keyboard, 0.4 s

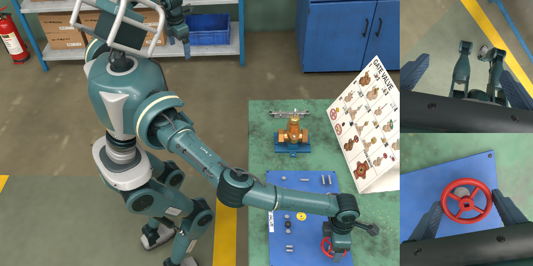R 299 1149 587, 0 100 0, -9 0 -100, 77. L -165 909 1329, 0 100 0, 53 0 -85, 110. Base. Camera 1196, -7 72 69, 100 9 0

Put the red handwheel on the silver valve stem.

R> a4 r23 w25 q6 x9
